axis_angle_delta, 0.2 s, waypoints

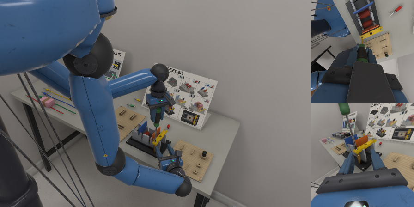R 409 -280 89, 67 74 -8, 74 -67 0, 50. L 433 -222 238, 1 -1 -100, 82 -57 1, 31. Base. Camera -264 -582 855, 73 39 -57, 50 -86 5

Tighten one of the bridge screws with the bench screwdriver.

right position: 0.1 0.0 0.0; rotation: -0.46 0.55 -0.70 0.2
left position: 0.1 -0.1 -0.2; rotation: 0.01 0.00 -1.00 43.9; gripper: 2.6
base: 0.0 -0.1 0.0
